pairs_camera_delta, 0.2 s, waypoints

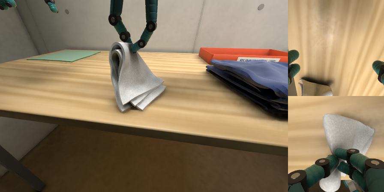R -26 -115 237, -12 78 61, 96 24 -12, 0, tips 0 -6 146, 12 6 147, -12 8 146. L -288 -238 279, 18 83 54, 11 -56 82, 110, tips 0 64 146, 12 -63 147, -12 -63 147. Base. Head -20 32. Camera 149, 0 -85 -53

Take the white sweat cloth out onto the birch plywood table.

R: position x=-12 y=+0 z=+4 rotation rx=+0.1 ry=-0.1 rz=+0.1 thumb thumb_x=+0 thumb_y=+30 thumb_z=-21 index index_x=+0 index_y=-26 index_z=-15 middle middle_x=+0 middle_y=-22 middle_z=-12 | L: position x=+0 y=+0 z=+0 grip=+1 thumb thumb_x=+0 thumb_y=+0 thumb_z=+0 index index_x=+0 index_y=+0 index_z=+0 middle middle_x=+0 middle_y=+0 middle_z=+0 | base forward=+0 left=+0 turn_left=+0.0
